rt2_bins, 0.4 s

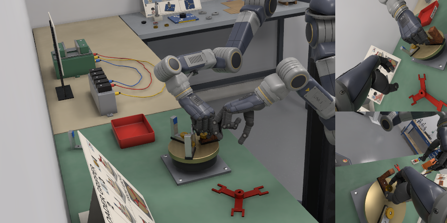R 480 172 959, 0 0 -100, -58 82 0, 11, tips 16 28 124, 15 64 125, 7 44 70, -10 41 62, -22 41 56. L 471 361 1042, 33 13 -93, -83 51 -23, 42, tips 15 -18 125, 24 -76 125, 6 -75 125, -10 -40 66, -21 -39 59. Base. Camera 921 1373 1673, -24 -87 -44, -95 30 -8

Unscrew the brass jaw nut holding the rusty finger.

0 128 128 128 128 128 128 255 124 132 127 130 124 127 128 128 128 128 128 128 128 128 128 128 128 128 128 128 128 143 128 128 128 128 128 128 128 128 128 128 128 128 128 128 128 128 128 128
